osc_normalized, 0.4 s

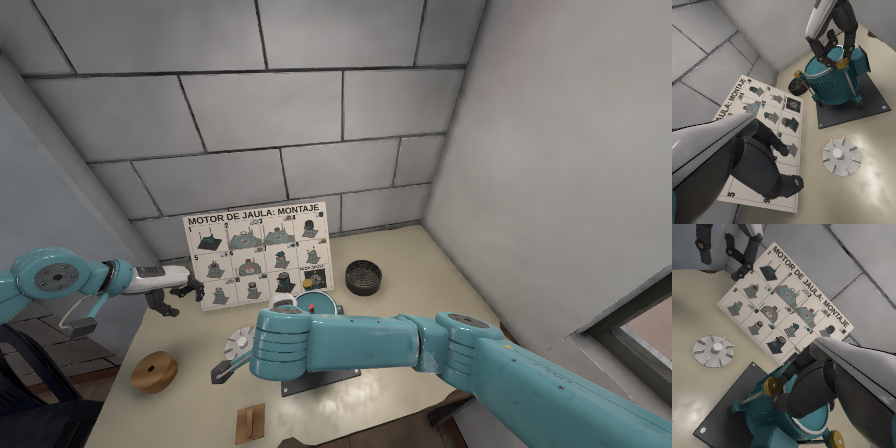R 362 91 954, 1 0 -100, 98 18 1, 3, tips 13 33 123, 16 58 124, 7 45 62. L 426 322 972, 0 0 -100, -69 73 0, 21, tips 15 -22 125, 15 -71 125, 6 -44 74. Base. Camera 135 -5 1431, 77 -3 -63, -4 -100 0

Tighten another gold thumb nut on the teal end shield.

[0.000, 0.000, 0.000, 0.000, 0.000, 0.000, 1.00, -0.049, 0.001, 0.002, 0.002, -0.013, 0.000, 0.000, 0.000, 0.000, 0.000, 0.000, 0.000, 0.000, 0.000, 0.000, 0.56, 0.000, 0.000, 0.000, 0.000, 0.000, 0.000, 0.000, 0.000, 0.000, 0.000, 0.000, 0.000]
